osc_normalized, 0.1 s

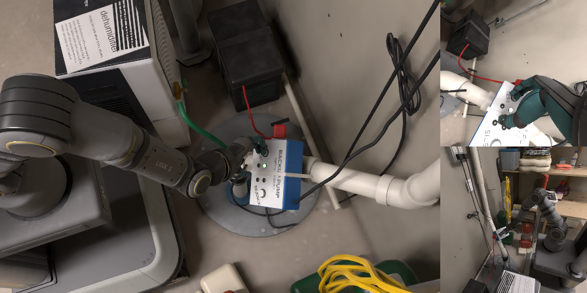R 498 -66 550, 36 -23 -90, 70 71 9, 44, tips 13 11 104, 18 67 105, 4 67 104. Camera 414 -348 1455, 3 35 -94, 95 -30 -9

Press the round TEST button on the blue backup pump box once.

[-0.008, 0.002, 0.000, 0.000, 0.000, 0.000, -0.11, 0.000, 0.000, 0.000, 0.000, 0.000, 0.000, 0.000, 0.000, 0.000]
